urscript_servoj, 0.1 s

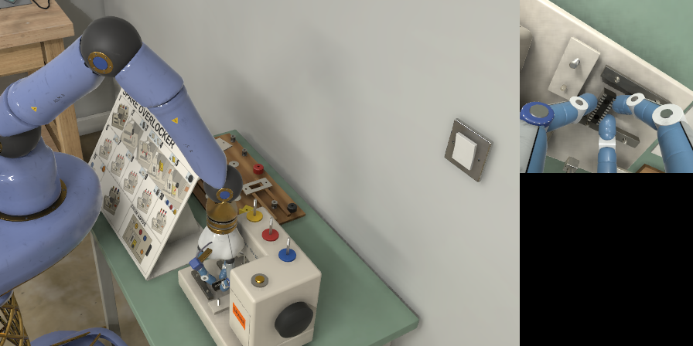R joints 66 42 13 113 -23 29 -113, 287 -355 75, -4 -1 -100, 23 97 -2, 16, tips 0 -19 147, 13 8 146, -11 8 146. Torso joints 572. Base. Camera -289 -1026 1037, 57 56 -61, 72 -69 4
servoj([1.1553, 0.7365, 0.2186, 1.9637, -0.4030, 0.5012, -1.9748])
rq_move(227)
set_thumb([0.000, -0.019, 0.147])
set_index([0.013, 0.008, 0.146])
set_middle([-0.011, 0.008, 0.146])
set_torso([0.572])
set_base([0.000, 0.000, 0.0000])

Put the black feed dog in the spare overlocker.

servoj([1.1467, 0.7463, 0.2119, 1.9466, -0.4062, 0.5247, -1.9718])
rq_move(253)
set_thumb([0.000, -0.015, 0.145])
set_index([0.013, 0.005, 0.146])
set_middle([-0.011, 0.005, 0.146])
